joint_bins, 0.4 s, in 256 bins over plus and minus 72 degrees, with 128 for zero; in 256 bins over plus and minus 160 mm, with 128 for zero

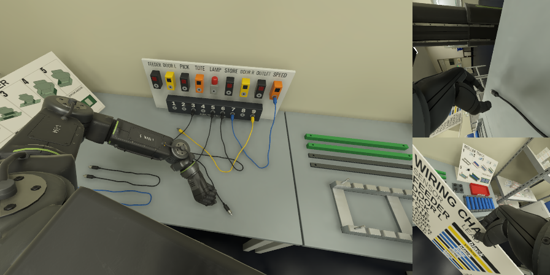R joints 41 113 -43 66 109 -71 -7, 288 -727 1273, -16 11 -98, 83 -52 -19, 0, tips 12 34 104, 17 44 105, 3 43 104, -11 40 102, -23 41 92. L joints 58 52 -109 104 -44 39 12, 313 81 906, 27 -69 -67, 92 38 -3, 14, tips 13 -21 104, 13 -58 105, 5 -37 62, -8 -33 55, -18 -32 50. Torso joints 872. Base. Head 23 54. Camera 120 26 1532, 53 23 -81, 39 -92 0

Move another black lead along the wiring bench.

128 128 128 128 128 128 128 0 128 128 128 128 128 128 128 128 128 128 128 128 128 128 128 134 134 126 136 127 127 134 44 128 128 128 128 128 128 128 128 128 128 128 128 128 128 128 128 128 128 128 128 128
